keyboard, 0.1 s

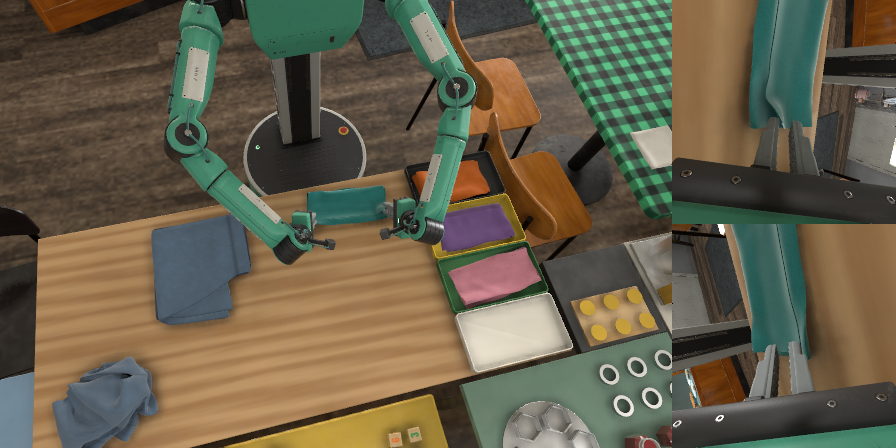R -30 1247 575, 24 67 70, 7 71 -70, 12. L 199 1247 615, -38 67 64, -7 -71 70, 12. Base. Camera 1293, 3 91 41, 100 -3 0

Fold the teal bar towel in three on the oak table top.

R> d1 r3 s5 L> d1 r3 s8
